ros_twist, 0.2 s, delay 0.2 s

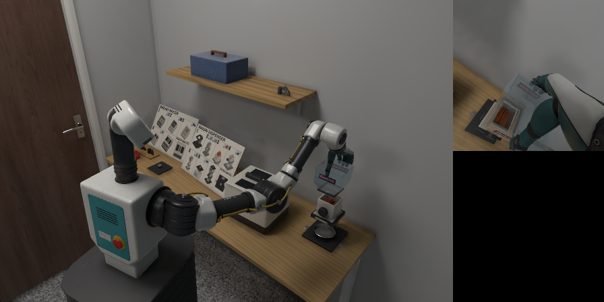R 627 -509 1132, 3 0 -100, 97 -24 2, 96, tips 16 -18 120, 22 109 123, 5 105 125, -12 104 123, -28 102 103. Base. Camera -542 -640 1804, 77 42 -48, 47 -88 0

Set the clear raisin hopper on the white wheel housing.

twist: {linear: {x: 0.000, y: 0.003, z: -0.007}, angular: {x: 0.00, y: 0.00, z: 0.00}}
gripper: {position: 0.094}
thumb: {thumb_x: 0.000, thumb_y: 0.000, thumb_z: 0.000}
index: {index_x: 0.000, index_y: 0.000, index_z: 0.000}
middle: {middle_x: 0.000, middle_y: 0.000, middle_z: 0.000}
ring: {ring_x: 0.000, ring_y: 0.000, ring_z: 0.000}
little: {little_x: 0.000, little_y: 0.000, little_z: 0.000}
cmd_vel: {linear: {x: 0.000, y: 0.000}, angular: {z: 0.00}}
